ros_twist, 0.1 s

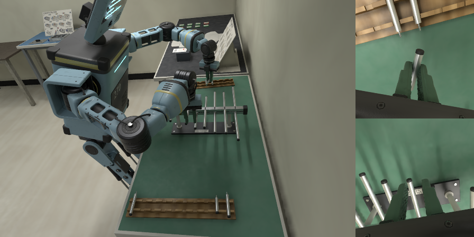R 459 -161 166, 2 0 -100, -100 -1 -2, 24. L 531 329 92, -2 1 -100, 93 -37 -2, 10. Base. Camera 581 -953 808, -17 77 -61, 98 13 -12

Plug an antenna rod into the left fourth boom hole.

right_twist: {linear: {x: 0.068, y: -0.166, z: -0.029}, angular: {x: 0.01, y: -0.09, z: 0.00}}
right_gripper: {position: 0.024}
left_twist: {linear: {x: -0.102, y: -0.197, z: 0.053}, angular: {x: 0.11, y: 0.07, z: -1.44}}
left_gripper: {position: 0.000}
cmd_vel: {linear: {x: 0.000, y: 0.000}, angular: {z: 0.00}}
